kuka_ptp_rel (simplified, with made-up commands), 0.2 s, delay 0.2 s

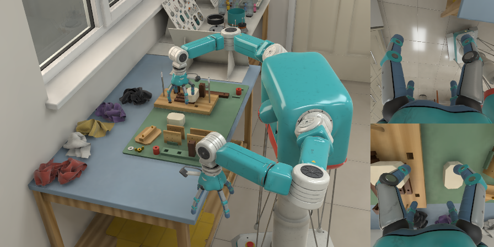R joints 53 75 -48 99 86 -91 12, 458 -411 120, 0 0 -100, 93 38 0, 104, tips 0 -59 123, 58 0 123, 0 58 123, -59 0 123. L joints 66 92 -53 117 -77 92 -18, 384 397 219, 0 0 -100, 51 -86 0, 126, tips 0 73 123, 73 0 123, 0 -73 123, -73 0 123. Torso joints 406. Base. Camera 460 1419 1224, -1 -82 -57, -100 5 -6

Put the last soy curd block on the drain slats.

R: PTP_REL {A1 -0.01, A2 -0.05, A3 0.02, A4 0.06, A5 -0.07, A6 0.05, A7 0.55}
R: GRIP(104.1)
